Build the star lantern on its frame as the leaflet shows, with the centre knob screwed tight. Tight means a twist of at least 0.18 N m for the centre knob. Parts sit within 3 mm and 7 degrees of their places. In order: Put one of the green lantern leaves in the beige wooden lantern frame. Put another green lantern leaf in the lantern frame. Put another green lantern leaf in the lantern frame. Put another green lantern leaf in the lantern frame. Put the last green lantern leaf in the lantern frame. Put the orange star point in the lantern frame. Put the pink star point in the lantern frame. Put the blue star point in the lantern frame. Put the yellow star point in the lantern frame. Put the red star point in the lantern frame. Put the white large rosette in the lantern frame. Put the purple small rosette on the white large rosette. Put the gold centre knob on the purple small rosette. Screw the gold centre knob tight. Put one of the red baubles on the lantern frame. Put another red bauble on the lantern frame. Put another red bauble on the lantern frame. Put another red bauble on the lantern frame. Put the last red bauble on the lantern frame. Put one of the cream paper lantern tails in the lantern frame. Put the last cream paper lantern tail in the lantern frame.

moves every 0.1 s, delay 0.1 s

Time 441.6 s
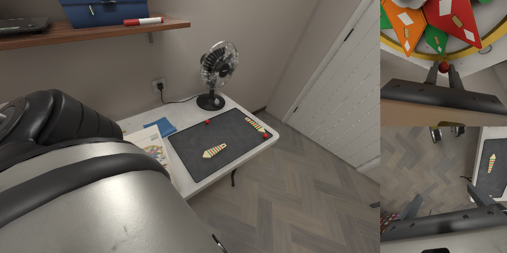C546 R589537262500600500434500575110e614515202 L336642344466591524443500418025e401555288 E549546

hold
hold
hold
L500501501
L500502501e502506500
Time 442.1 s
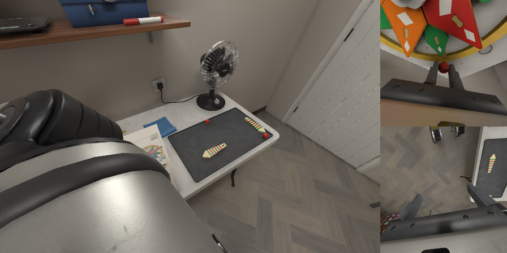C546 R589537262500600500434500575110e614515203 L336642344466591524443500418025e401556288 E549546

L500503501e503508499
L500503499e502506499
L500503499e502505499
L500504498e502506499
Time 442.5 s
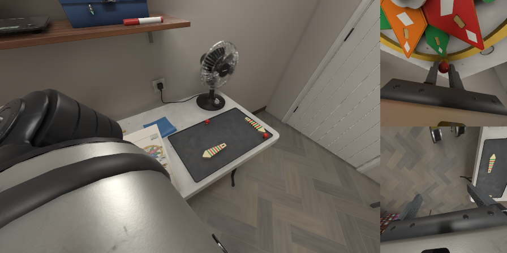C546 R589537262500600500434500575110e614515203 L336642345465591525443500418025e401558288 E549546

L500500500
L500500499
hold
hold
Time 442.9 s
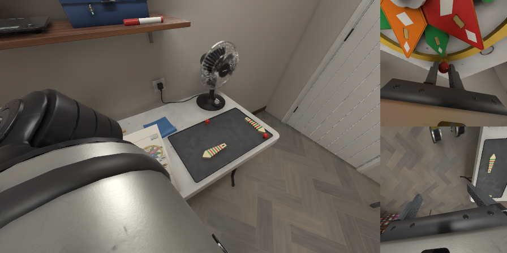C546 R589537262500600500434500575110e614515202 L336642344466591524443500418025e402558287 E549546

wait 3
L500500499
hold
hold
L499499499
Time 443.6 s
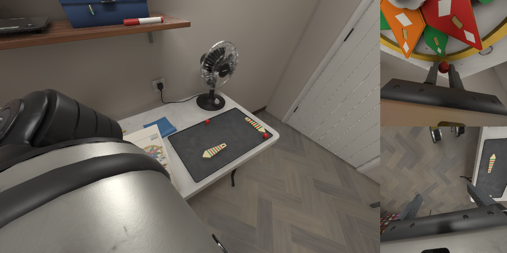C546 R589537262500600500434500575110e614515202 L336642344466591524443500418025e401558287 E549546

hold
L500500500
hold
hold
hold
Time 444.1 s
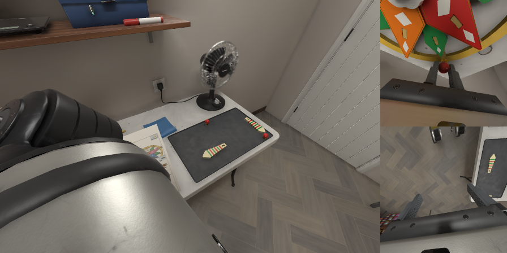C546 R589537262500600500434500575110e614515203 L336642344466591524443500418025e401558287 E549546

L500501500
L500502500
L500503500
hold
hold
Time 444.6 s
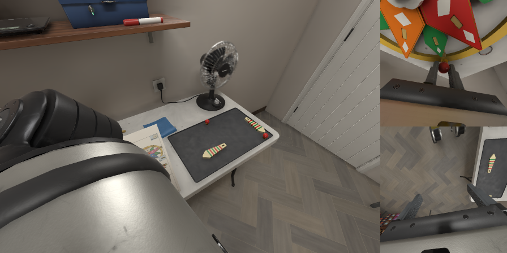C546 R589537262500600500434500575110e614515203 L336642344465591524443500418025e402559287 E549546

hold
L500503500
hold
L501502499
L501501499
hold
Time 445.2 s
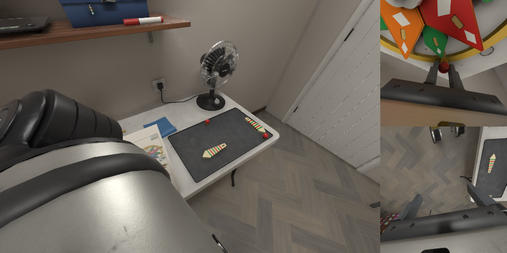C546 R589537262500600500434500575110e614515202 L336643344466591524443500418025e402559287 E549546

L500502499
L500503500
L500503500
L500503500
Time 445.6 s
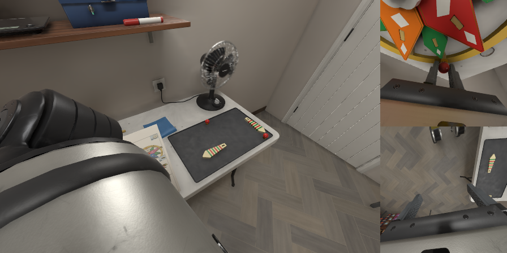C546 R589537262500600500434500575110e614515203 L336644344466591524443500418025e402560288 E549546

L500503500
L500504500
L500504500500500500500
hold
L500503500
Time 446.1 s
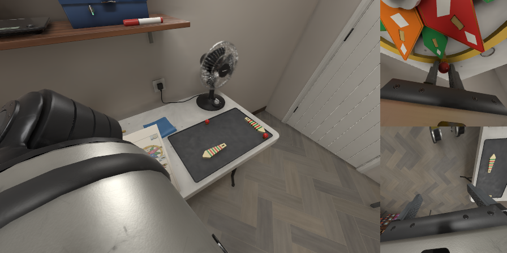C546 R589538262500600500434500575110e613515203 L336644344465591525443500418025e402560288 E549546

hold
hold
L500501500
hold
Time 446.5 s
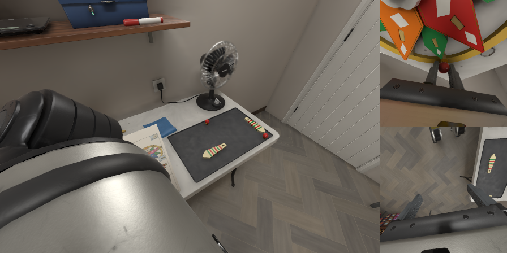C546 R589537262500600500434500575110e614515203 L336644344465591525443500418025e402560288 E549546

hold
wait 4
L500500500
Le501503498
L500499500
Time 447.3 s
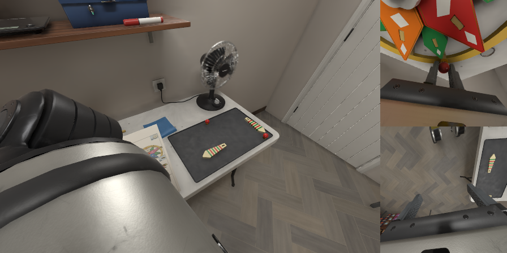C546 R589537262500600500434500575110e614515202 L336644344466591524443500418025e402560287 E549546

L500498500
hold
L500497500
hold
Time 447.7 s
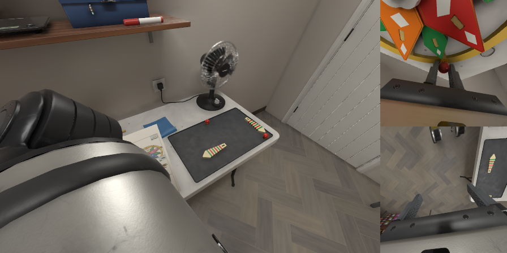C546 R589537262500600500434500575110e614515202 L336644344465591525443500418025e402560287 E549546

hold
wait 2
L500500500
L500501500
L500502500
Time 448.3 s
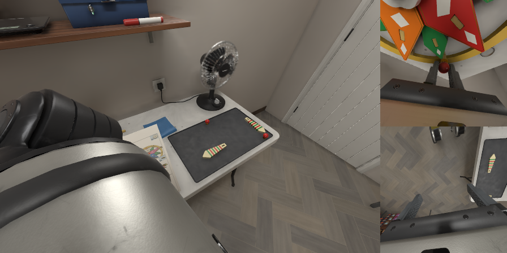C546 R589537262500600500434500575110e614515202 L336644344466591524443500418025e402561287 E549546

L500502500
hold
L500502500
hold
L500500500
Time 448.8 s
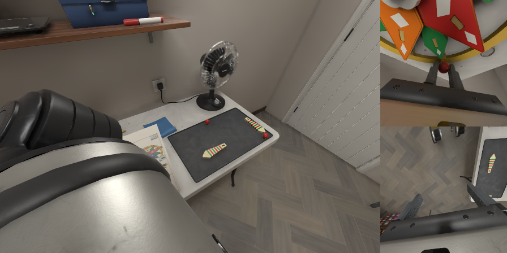C546 R589537262500600500434500575110e614515203 L336644344465591524443500418025e403561288 E549546

hold
hold
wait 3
L500500500500500500515
hold
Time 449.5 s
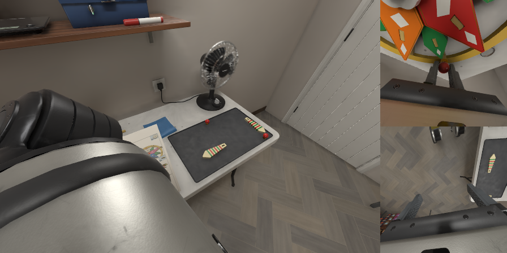C546 R589537262500600500434500575110e614515202 L336644344466591524443500418025e403561287 E549546

hold
hold
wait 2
L500498500
L501494500
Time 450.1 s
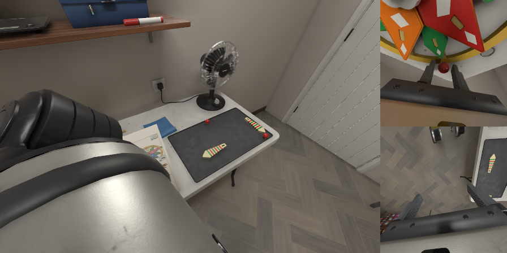C546 R589537262500600500434500575110e614515202 L336643344466591525443500418040e402561287 E549546

L501488500
L500482501
L499480502
L499483501
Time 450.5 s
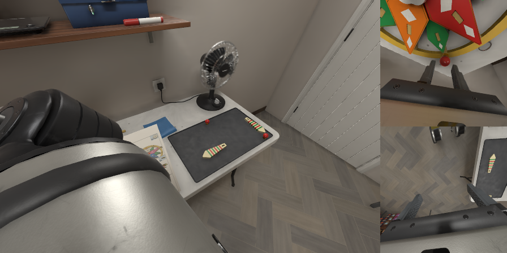C546 R589537262500600500434500575110e614515203 L336637344465591524443500418040e400555284 E549546

L499488501
L500494500
hold
hold
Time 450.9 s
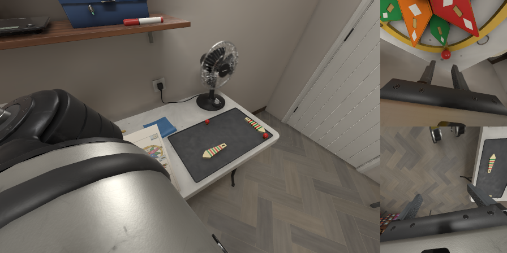C546 R589537262500600500434500575110e614515202 L336634344466591524443500418040e399553282 E549546

L507497504500501500500
L517492508500503500500
L527486513500504500500
L535483517500505500500
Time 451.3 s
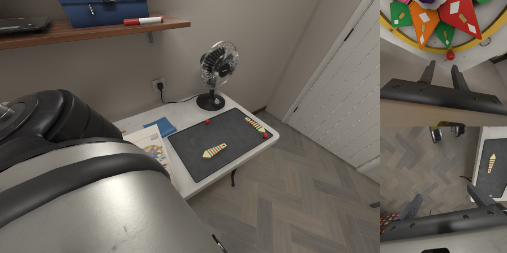C546 R589537262500600500434500575110e614515203 L345629349467591526439500421040e397548280 E549546

L539484520500506500500
L539488519500506500500
L539494518500507500500
L539497517500507500500
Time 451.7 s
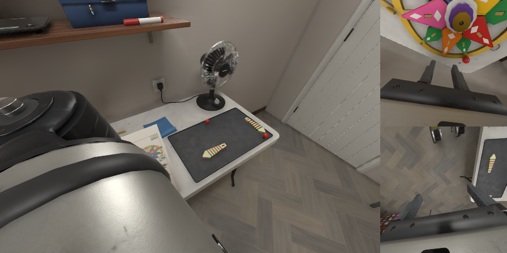C546 R589537262500600500434500575110e614515203 L360625356468590529433500426040e396541279 E549546

L540498516500506499500
L541498515500506499500
L541498515500506500500
L541499515500506500500
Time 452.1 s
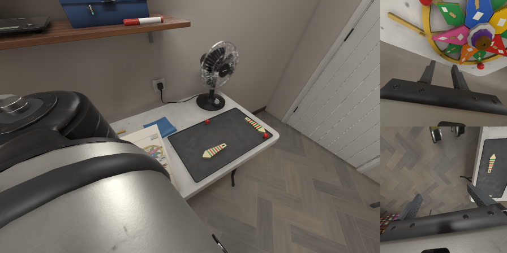C546 R589537262500600500434500575110e614515203 L380624363472590532425500433040e396539282 E549546

L540499515500506500500
L539500514500506500500
L540500514500506500500
L541499515500506500500
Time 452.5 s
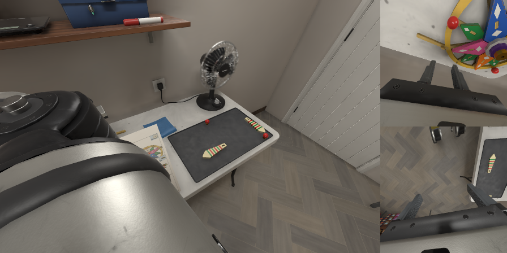C546 R589537262500600500434500575110e614515203 L398624370474590534420500440040e397539288 E549546

L543499515500506499500e505504518
L545500514500506499500e506505519
L545500513500506500500e508503522
L545500512499506500500e509502524
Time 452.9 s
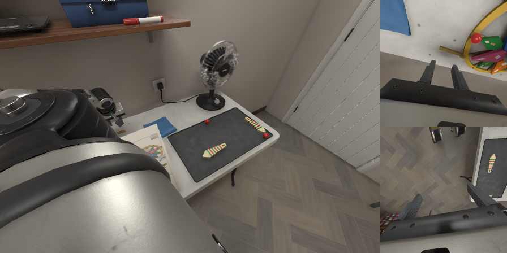C546 R589537262500600500434500575110e614515202 L417624376478590536415500448040e400540297 E549546

L544500511499507500500
L544501510500507500500
L543501509500506500500
L542500509500506500500e517491530
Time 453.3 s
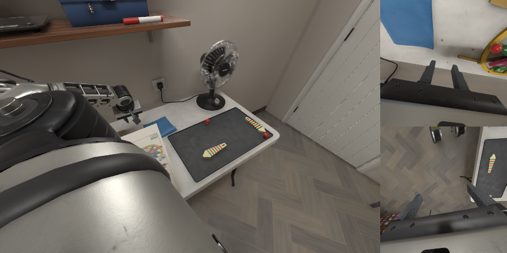C546 R589537262500600500434500575110e614514203 L436623380481591538410500456040e405539309 E549546

L542500509500506500500e521485534
L544501508500506500500e524486533
L546503507500506499500
L545502507500506499500
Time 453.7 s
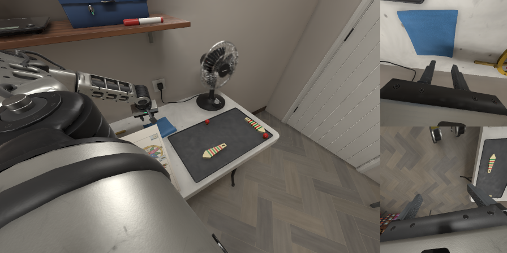C546 R589538262500600500434500575110e614515202 L456625383485591540406500465040e415535323 E549546

L543503505500506500500
L543503505500506500500
L545503505500506500500
L546503504500506500500
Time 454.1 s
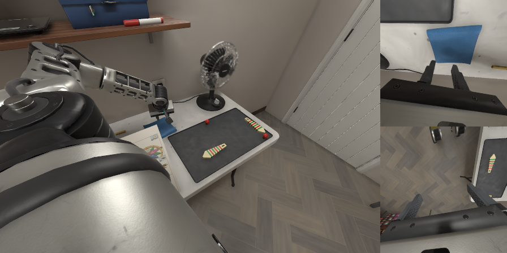C546 R589538262500600500434500575110e614515202 L475626385489591541404500473040e428535333 E549546

L546502504500507500500
L547501504500507500500
L546501504500507500500
L544502504500508500500
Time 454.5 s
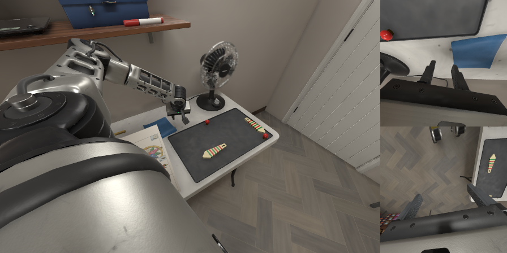C546 R589538262500600500434500575110e614515202 L493627387492591542402500482040e443536341 E549546

L543504504500508499500
L543506503500507499500
L543508503500506500500
L544509504500505500500
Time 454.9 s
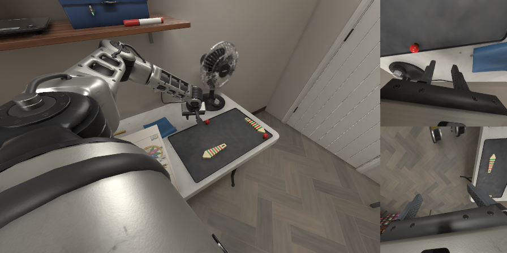C546 R589538262500600500434500575110e614515202 L512629388497591542400500493040e458538345 E549546

L542512507500503500500e543509503
L538514509
L528515507
L517514504
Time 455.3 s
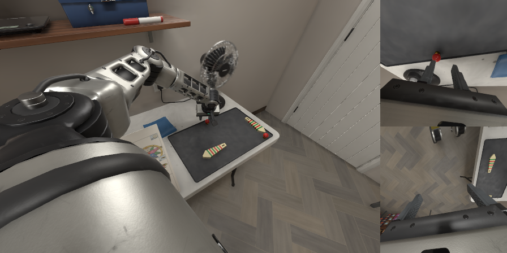C546 R589537262500600500434500575110e614514203 L528635391498591542400500495040e475543345 E549546

L508508502
hold
hold
hold
hold
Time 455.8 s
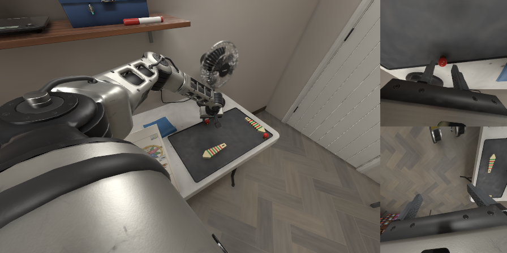C546 R589537262500600500434500575110e614515203 L530637392498591542400500495040e478545344 E549546

L500501502
L501502505
L501503505
L501504504
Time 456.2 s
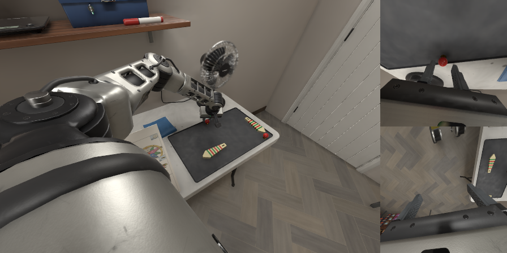C546 R589537262500600500434500575110e614515203 L530638393498591542400500495040e479546344 E549546

L501505503
L501505503
L500505503
L500505502
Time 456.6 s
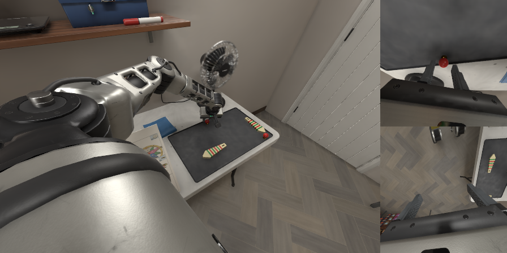C546 R589537262500600500434500575110e614515203 L531640395498591542400500495040e481547344 E549546

L500506502
L500506502
L500506502
L500505503
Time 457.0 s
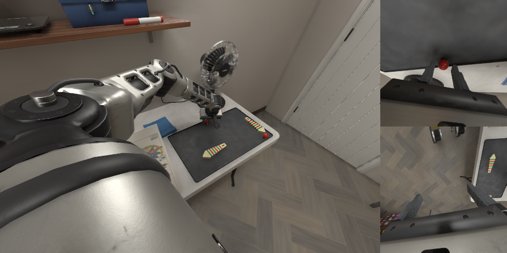C546 R589537262500600500434500575110e614515203 L531642396498591542400500495040e482549343 E549546

L501505503
L500505503
L500505503
L501504503
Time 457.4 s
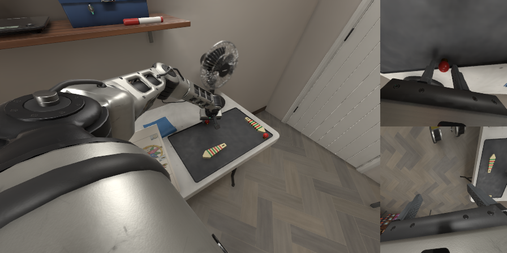C546 R589537262500600500434500575110e614515203 L531645397498591542400500495040e484552342 E549546

L501504502
L500503501
hold
hold
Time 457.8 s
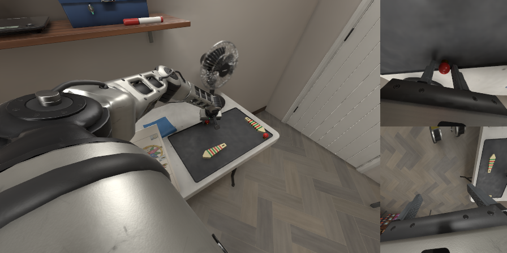C546 R589537262500600500434500575110e614515203 L531646397498591542400500495040e485553342 E549546

hold
L499500500
L498500500500500500460
hold
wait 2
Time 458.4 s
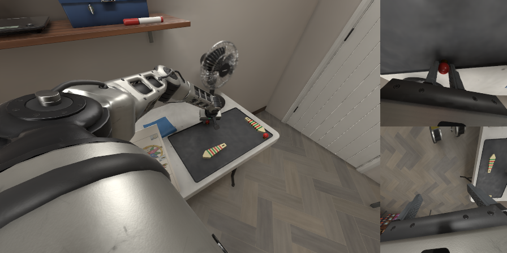C546 R589537262500600500434500575110e614515203 L531646397498591542400500495025e484553342 E549546

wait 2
L500490500
L499479500
L497469499e486476508
L492465499e481473508
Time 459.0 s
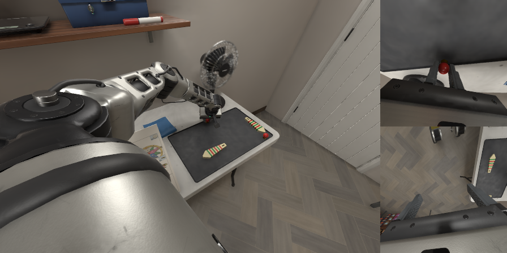C546 R589537262500600500434500575110e614515203 L530640397498591542400500496025e480547344 E549546

L478473499500498500500
L464485498500496500500
L457493497499496500500
L457495496499496500500
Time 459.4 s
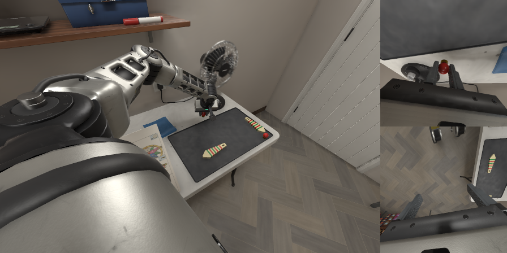C546 R589537262500600500434500575110e614514203 L519629397497591542400500492025e465539346 E549546

L458496496500496500500
L458498496500496501500
L456497495500496501500e465493492
L455496494500495500500e464492490
